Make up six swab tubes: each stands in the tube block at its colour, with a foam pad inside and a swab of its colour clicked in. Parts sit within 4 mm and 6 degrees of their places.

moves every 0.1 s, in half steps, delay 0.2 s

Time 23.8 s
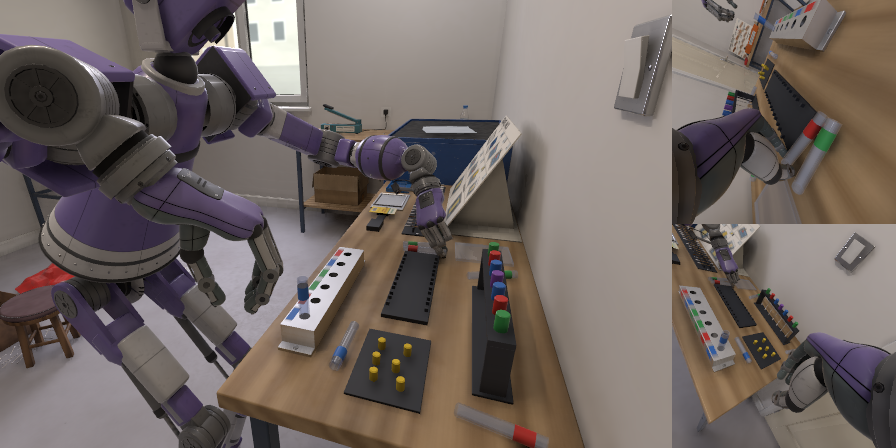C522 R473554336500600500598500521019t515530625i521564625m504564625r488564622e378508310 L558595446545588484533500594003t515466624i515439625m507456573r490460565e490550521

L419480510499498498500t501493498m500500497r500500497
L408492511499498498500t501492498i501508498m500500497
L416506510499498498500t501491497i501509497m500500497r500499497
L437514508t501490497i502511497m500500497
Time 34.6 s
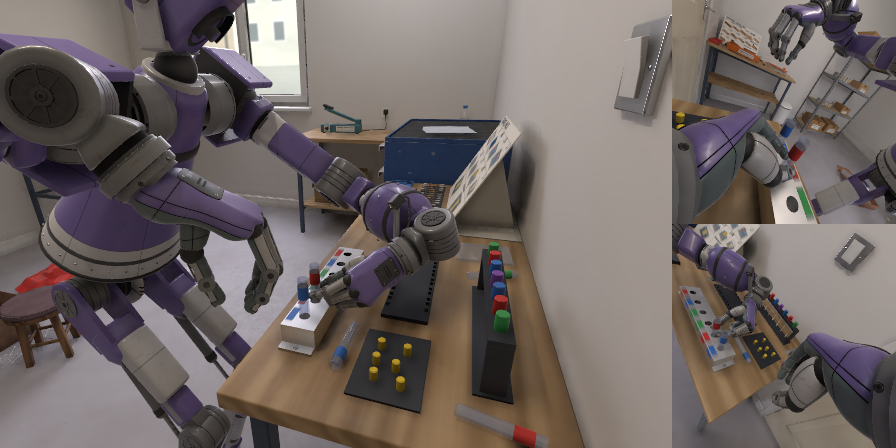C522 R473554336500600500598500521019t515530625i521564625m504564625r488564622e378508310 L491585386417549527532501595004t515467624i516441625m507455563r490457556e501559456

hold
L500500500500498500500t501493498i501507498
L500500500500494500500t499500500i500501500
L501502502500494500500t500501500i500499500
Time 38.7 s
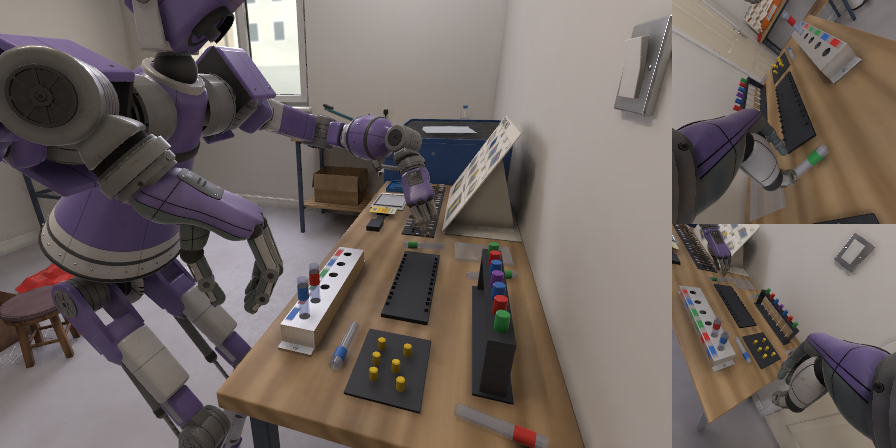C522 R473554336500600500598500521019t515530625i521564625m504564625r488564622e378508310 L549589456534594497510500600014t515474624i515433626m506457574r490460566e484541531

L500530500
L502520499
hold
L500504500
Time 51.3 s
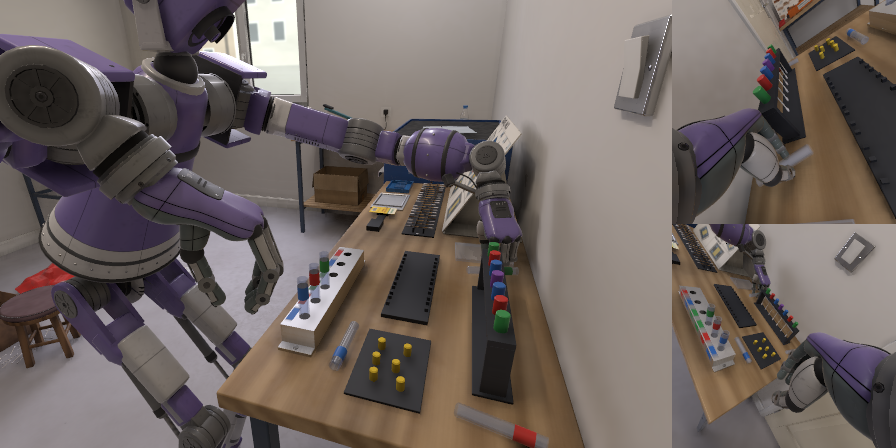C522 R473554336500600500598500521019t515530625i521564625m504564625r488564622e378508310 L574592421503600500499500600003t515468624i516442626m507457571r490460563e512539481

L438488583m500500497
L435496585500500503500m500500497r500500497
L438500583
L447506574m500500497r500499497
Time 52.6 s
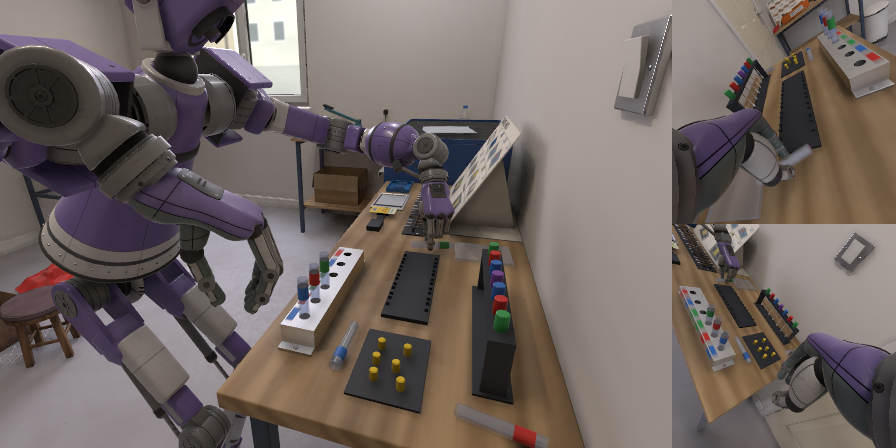C522 R473554336500600500598500521019t515530625i521564625m504564625r488564622e378508310 L552593450500600500497500600004t515467624i516441626m507455563r490458556e496541519

L500514500
L500512500
hold
hold
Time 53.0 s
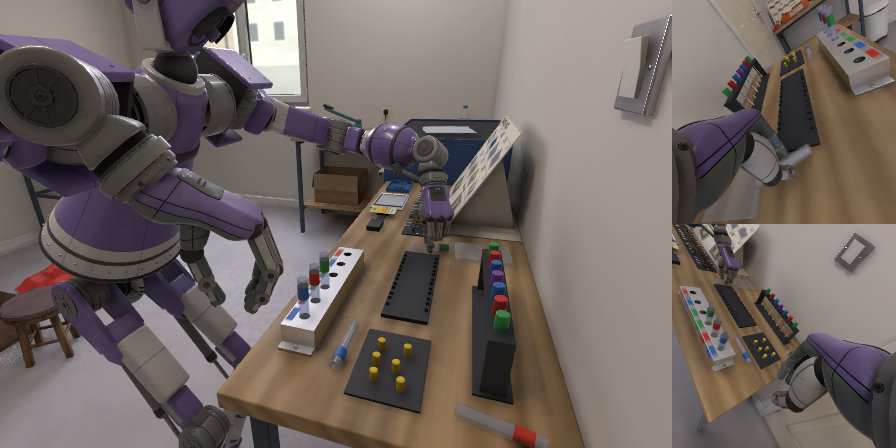C522 R473554336500600500598500521019t515530625i521564625m504564625r488564622e378508310 L552596450500600500497500600004t515467624i516441626m507455563r490458556e496542519

hold
L500500500500498500500t501492498i501508498
L500500500500496500500t501500500i500501500
L500500500500494500500t500501500i500499500
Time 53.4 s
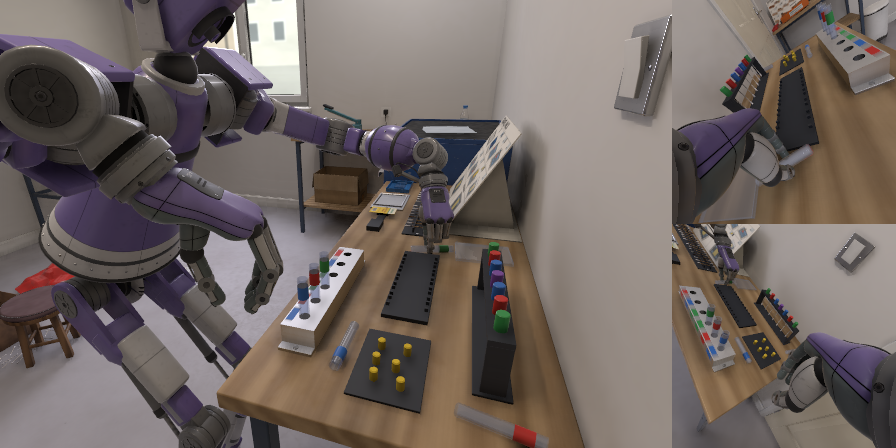C522 R473554336500600500598500521019t515530625i521564625m504564625r488564622e378508310 L552596450500600500496500600004t515467624i516441626m507455563r490458556e496542519

L500500500500494500500t500502500i500499500
L500500500500494500500t500502500i500498500
L500498500t500502500i500497500
L500486500500498500500t500506500i499491499m500502503r500501504
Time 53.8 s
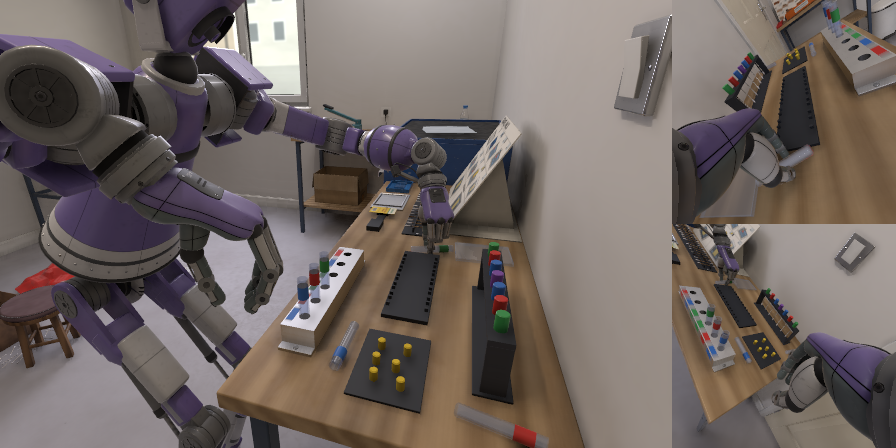C522 R473554336500600500598500521019t515530625i521564625m504564625r488564622e378508310 L552596450500600500492500600008t515470625i516439626m507455563r490458556e495542520

L500472500500498503500t500504500i499490499m500503504r500501505
L504466499500502514500t500502500i499494499m500501507r500500506
L509468499498504526500i500499500m499500506r500501506
L512468499497506531500i500502500m499499506r500501505
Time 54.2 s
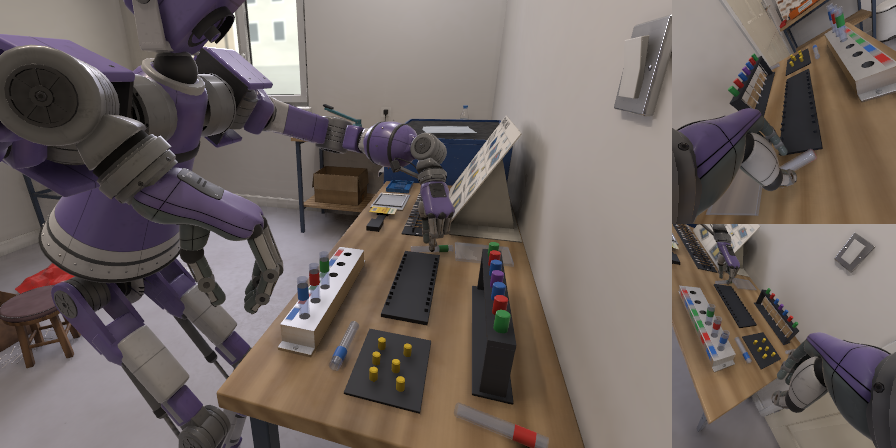C522 R473554336500600500598500521019t515530625i521564625m504564625r488564622e378508310 L552591450496600500491500600015t515474625i515430625m507458567r490458561e497540519

L513472501497506531500m499499504
L514482500500506527500m500500502
L512496499501506522500m500499502
L507504500500504517500
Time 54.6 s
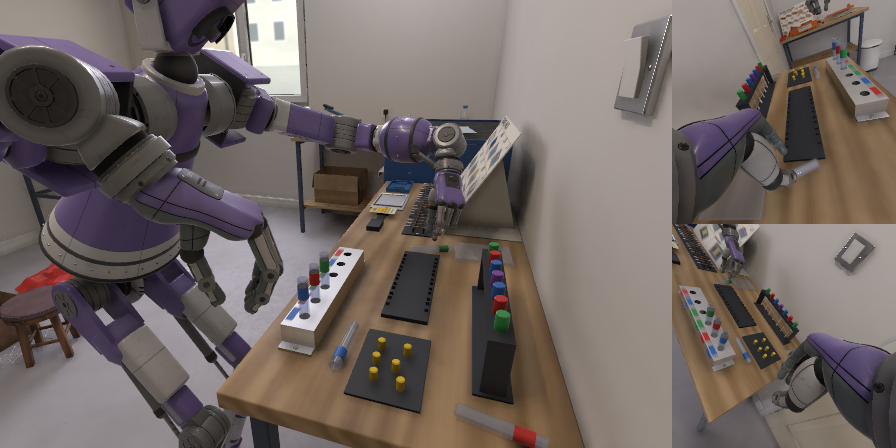C522 R473554336500600500598500520019t515530625i521564625m504564625r488564622e378508310 L554586450474596499496500600014t515474625i515432625m506457573r490459565e504539509

L503506500500502510500
L502504499
L500502500
hold
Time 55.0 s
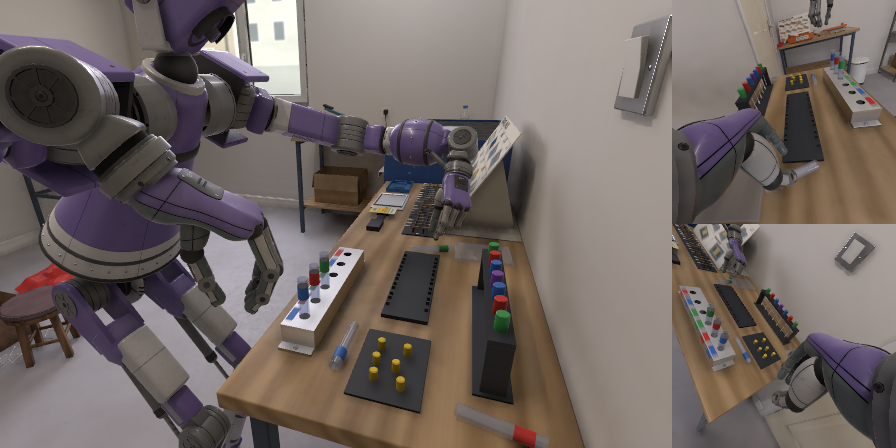C522 R473554336500600500598500521019t515530625i521564625m504564625r488564622e378508310 L554586450466594499498501600015t515474625i515432625m506456574r490459565e506539503

hold
L500516500500498500500
L498530501501496502500
L498538501
L500538500
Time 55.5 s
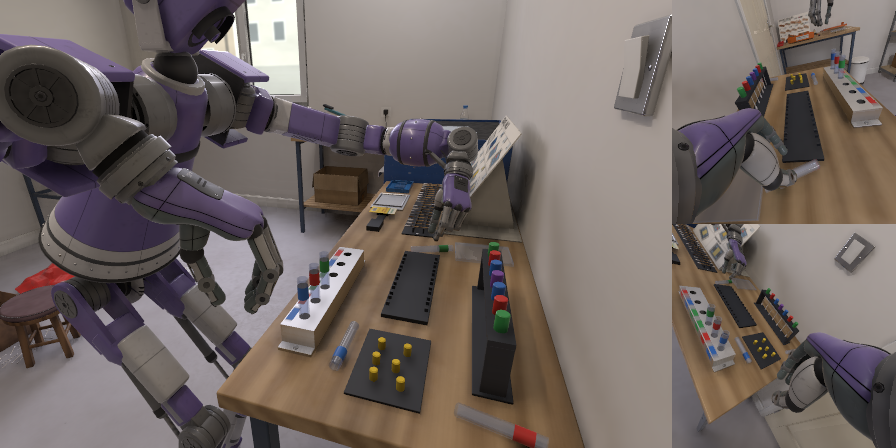C522 R473554336500600500598500521019t515530625i521564625m504564625r488564622e378508310 L554589450466594499497500600015t515474625i515432625m506456574r490459565e506541503

L500532500
L500520500
L500510500
hold
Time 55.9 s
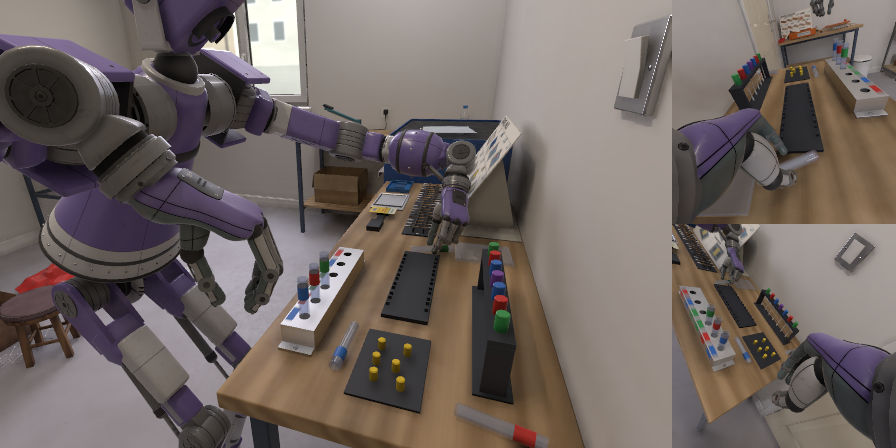C522 R473554336500600500598500521019t515530625i521564625m504564625r488564622e378508310 L554596450465594499496500600014t515474625i515433625m506456574r490459565e506543501

hold
Li499497501
L499502498502500499500t500496500i499500501
L499502498500500497500t500494500i500503501
L497502500501500494500t500494499i500504500
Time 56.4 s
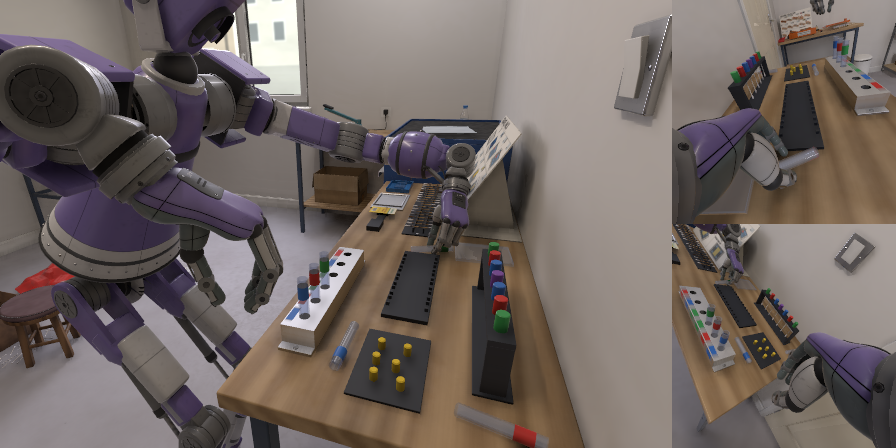C522 R473554336500600500598500521019t515530625i521564625m504564625r488564622e378508310 L554596450465594499496500600013t515474625i515435625m506456574r490459565e506543501

Lt500494500i500505500
Lt500494500i501506500
Lt500500499i500501500
L500500500t500495498i501506498m500500499
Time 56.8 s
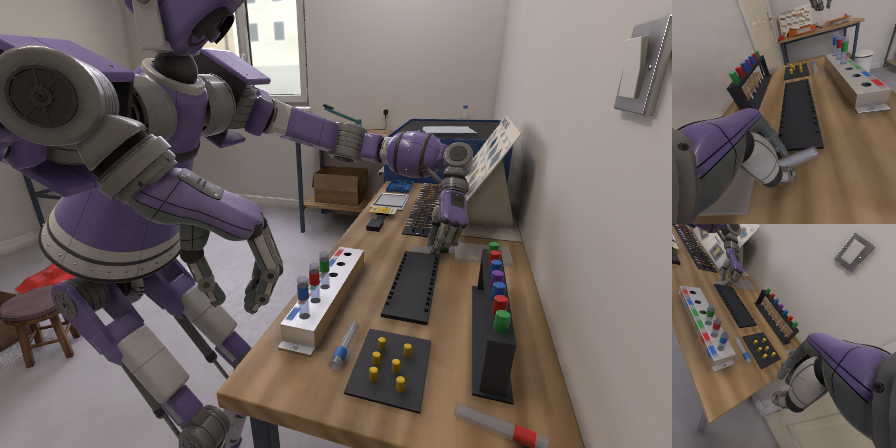C522 R473554336500600500598500521019t515530625i521564625m504564625r488564622e378508310 L554596450468595499496499600005t515468625i515439626m506456574r490459565e505544503

L500488500t501489496i502511496m500500497r500500497
L500472500496504498500t501490497i502509496
L493462497490510490500t501494498i501505498m500500497r500500497e493486525
L483462493485514482500m500500497r500500497e484490540
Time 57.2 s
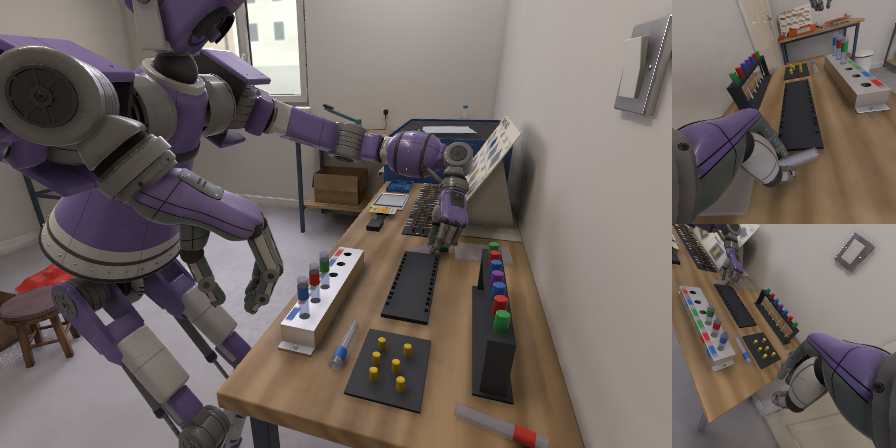C522 R473554336500600500598500521019t515530625i521564625m504564625r488564622e378508310 L554594450468595499496500600004t515468624i516441625m506456573r490459564e505543504

L472464488481518477500i500505499m500500497
L465468481481520477500t501494499m500500497r500500497
L462472478480522475500m500500497r500499498
L461476476480522475500t501493498i501508497m500500497r500499498
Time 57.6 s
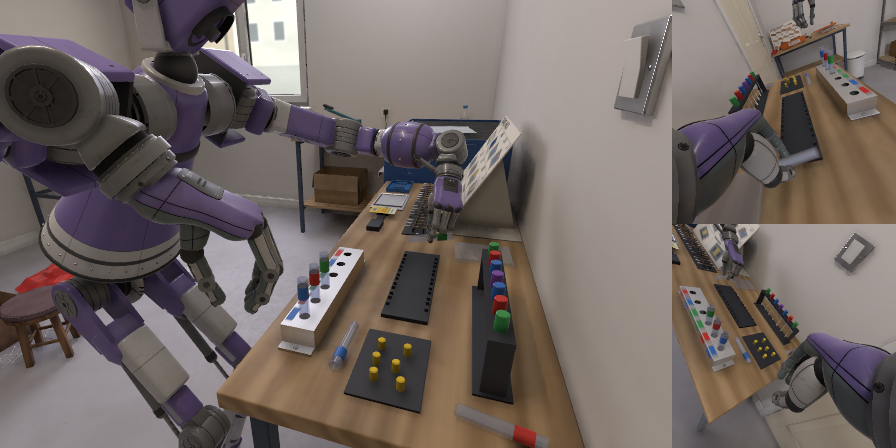C522 R473554336500600500598500521019t515530625i521564625m504564625r488564622e378508310 L550587448482598491509511599004t515467624i516440625m506456569r490459561e500542513

L459480477478520476500t501494498i501506498m500500497r500499498
L458482476478520476500t501492498i501507498m500500497r500499498
L456484475480522475500t501491497i501508497
L456484475481522477500t501492498i501507498m500499498r500499499
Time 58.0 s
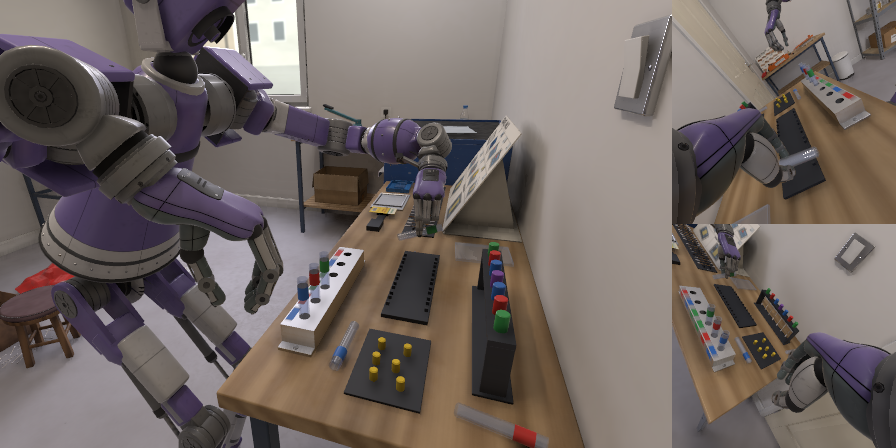C522 R473554336500600500598500521019t515530625i521564625m504564625r488564622e378508310 L542581442499597478527522594004t515468624i516441625m506456566r490458558e494543520

L456486475478522476500t500495499i500505499m500500499
L456488475478522476500t500494499i501506499
L456490475478520476500i501506498m500500501r500500501e481502518
L457492474480520475500m500500501
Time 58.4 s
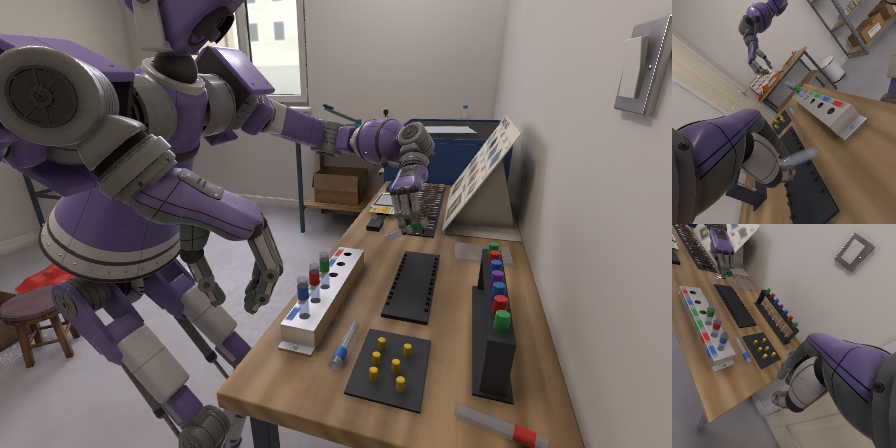C522 R473554336500600500598500521019t515530625i521564625m504564625r488564622e378508310 L533578436512592463547528584005t515467624i516440625m506455563r490457557e489544524

L457492474480522475500
L458492476480522475500t501495498
L458492476478522476500t501494498
L456494475478522476500
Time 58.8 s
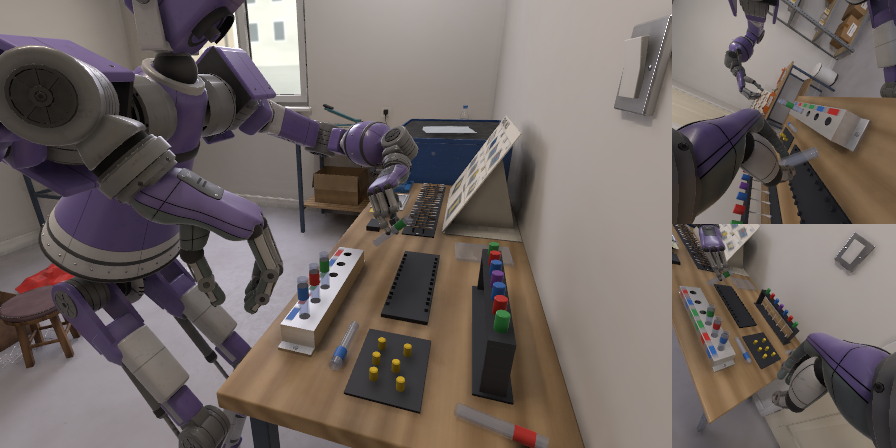C522 R473554336500600500598500521019t515530625i521564625m504564625r488564622e378508310 L524576430522582447565529571005t515468624i516440625m506455564r490457557e486546527

L457496474480520475500m500500501
L456496472480522475500
L459496473480522475500
L459498473480520475500
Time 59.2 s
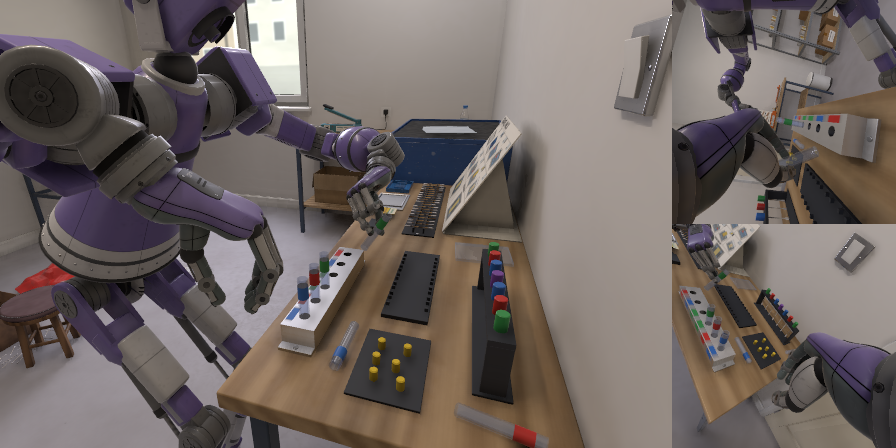C522 R473554336500600500598500521019t515530625i521564625m504564625r488564622e378508310 L515574424526568432580524555005t515468624i516440625m506455565r490457558e482550528

L457498474478522476500e491518494
L460498474480522475500
L459500473480522475500
L459500473480520475500
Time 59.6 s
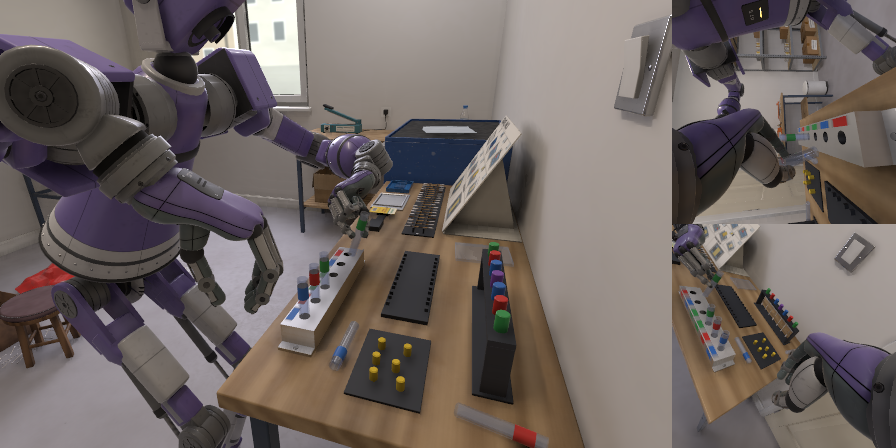C522 R473554336500600500598500521019t515530625i521564625m504564625r488564622e378508310 L506572417525552418591515538005t515468624i516440625m506455565r490457558e480554526

L464502477482518478500
L471506479485516482500
L483516490493510490500r500501500
L493522497498504497500
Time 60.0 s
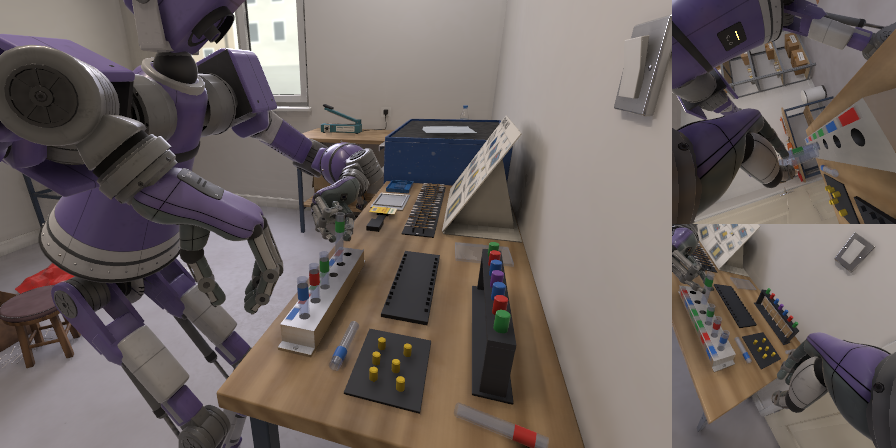C522 R473554336500600500598500521019t515530625i521564625m504564625r488564622e378508310 L497572411521535409597503523005t515468624i516440625m506455565r490457558e478560523

L500516500
hold
hold
hold
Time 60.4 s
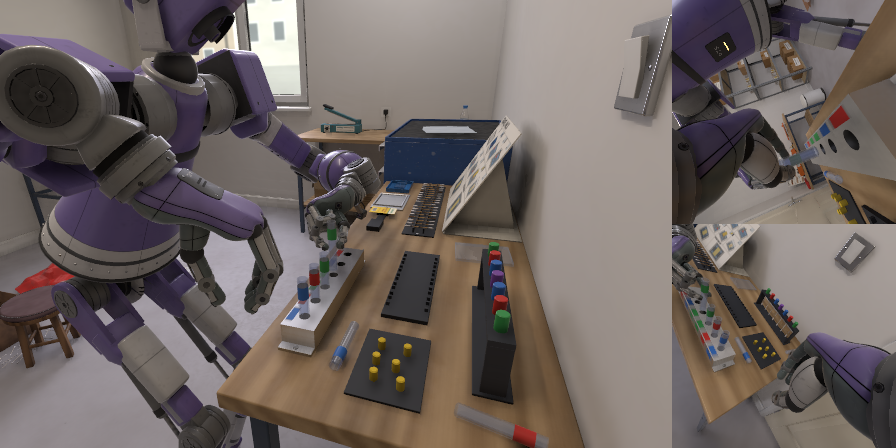C522 R473554336500600500598500521019t515530625i521564625m504564625r488564622e378508310 L496575410519532407598500520005t515468624i516440625m506455565r490458558e477562522

L499502498498500501500
L500504497497500502500
L500504497495500503500
L500502497495500503500
L500504497
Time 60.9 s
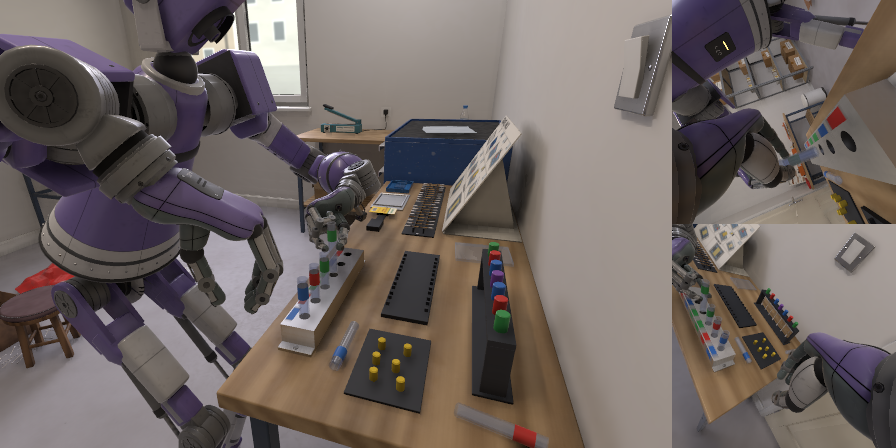C522 R473554336500600500598500521019t515530625i521564625m504564625r488564622e378508310 L496576410519531407598502520005t515468624i516440625m506455565r490458558e477563522

L499504498
hold
hold
hold
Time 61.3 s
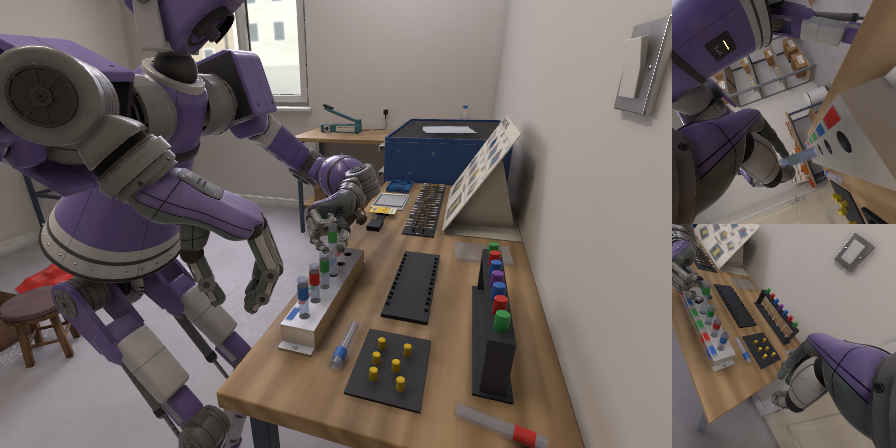C522 R473554336500600500598500521019t515530625i521564625m504564625r488564622e378508310 L496576409518530406598503520005t515468624i516440625m506455565r490458558e476564521

hold
L500500503
L500502503
L498504501
L500506500
L500506500
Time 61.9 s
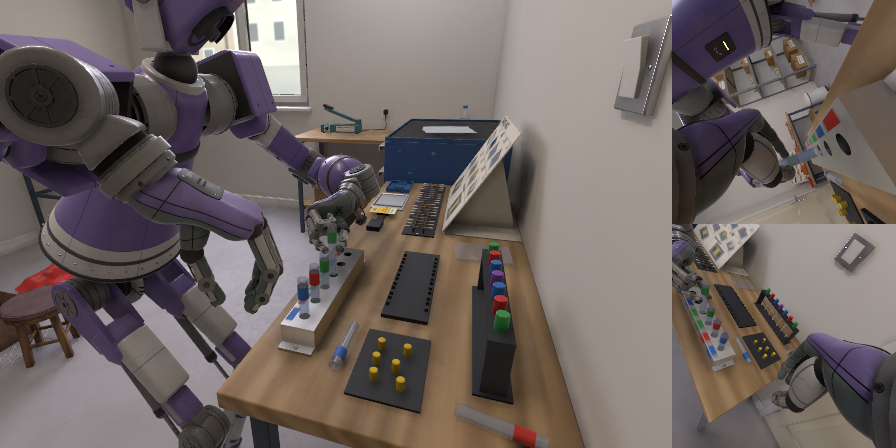C522 R473554336500600500598500521019t515530625i521564625m504564625r488564622e378508310 L496577410518530406598503520005t515468624i516440625m506455565r490458558e476563522

L500504500
L500504500
L500504500
L500506500
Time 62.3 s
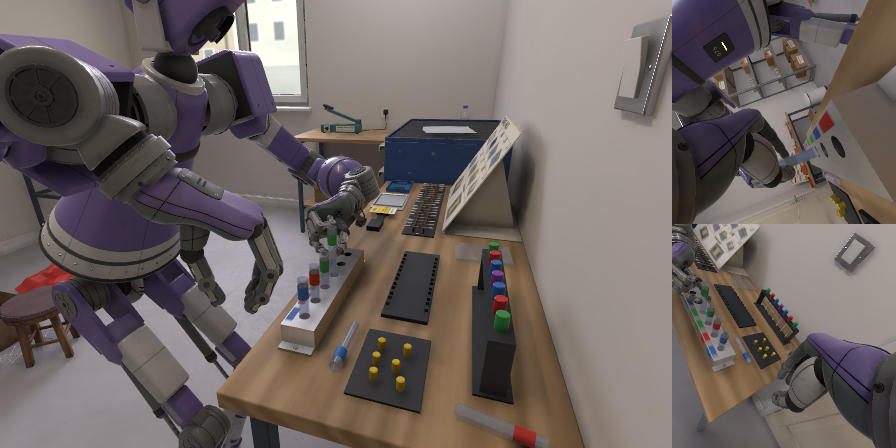C522 R473554336500600500598500521019t515530625i521564625m504564625r488564622e378508310 L496578410518530406598503520005t515468624i516440625m506455565r490458558e475564521

L500508500
L500510500
L500512500
L501512502
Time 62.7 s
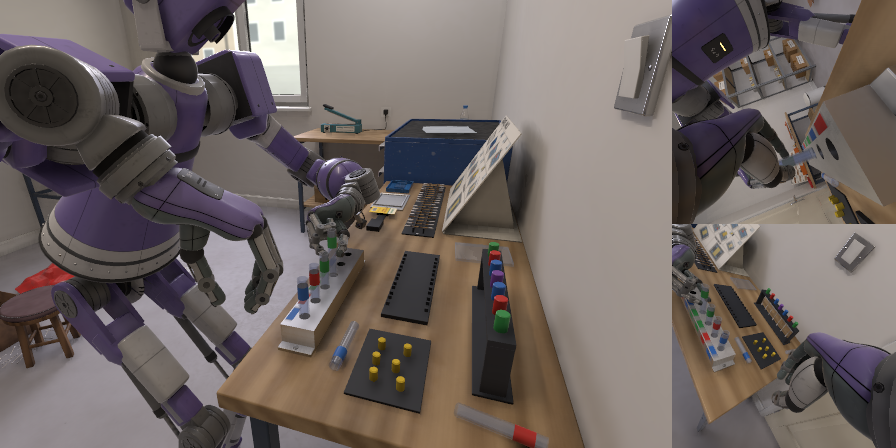C522 R473554336500600500598500521019t515530625i521564625m504564625r488564622e378508310 L496580410518530406598503520005t515468624i516440625m506455565r490458558e475565521

L500510500
L500510500
L500510500
L500510500
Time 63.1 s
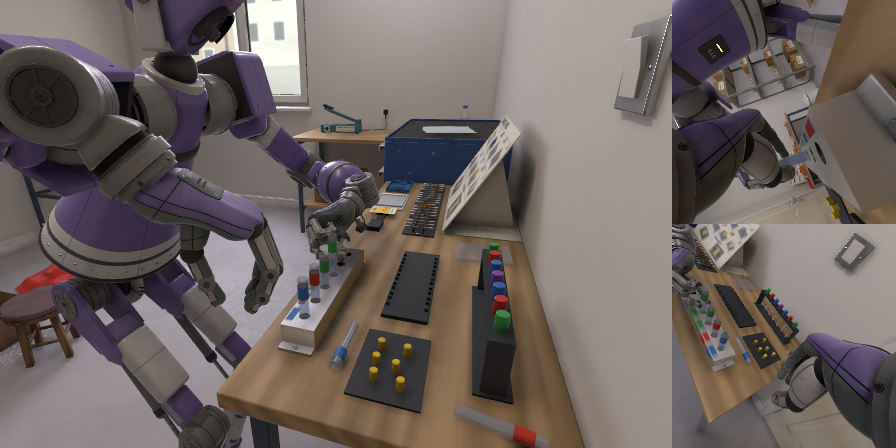C522 R473554336500600500598500521019t515530625i521564625m504564625r488564622e378508310 L496582410518530406598503520005t515468624i516440625m506455565r490458558e474565521

L500512500
L500512500
L500510500e501498502
L500510500
